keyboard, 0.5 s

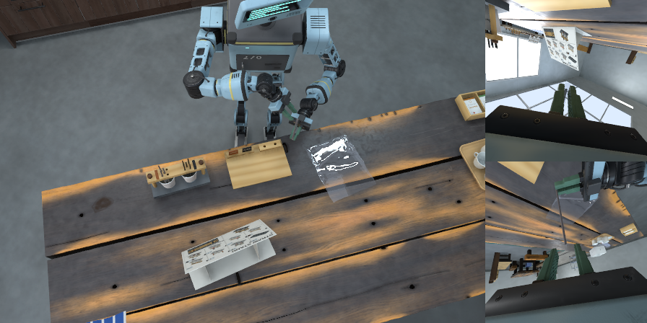R 226 1578 922, 63 72 -30, 43 0 90, 32. L 256 1795 919, -43 1 -90, 90 0 -43, 9. Base. Camera 2741, 0 92 40, 100 0 0

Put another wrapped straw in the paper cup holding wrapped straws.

R> d15 f16 s7 x12 L> x3
